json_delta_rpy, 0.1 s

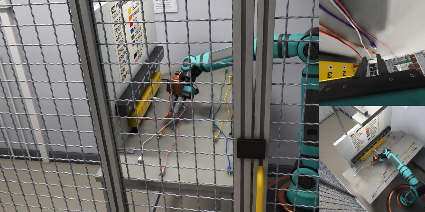R 622 206 71, 3 72 -69, -100 4 0, 27. Camera -253 1452 901, 54 -70 -47, -82 -57 -9

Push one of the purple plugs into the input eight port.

{"arm": {"position": {"x": -1.3, "y": 6.7, "z": -6.0}, "rotation": {"roll": 0.1, "pitch": 0.1, "yaw": 2.8}}}
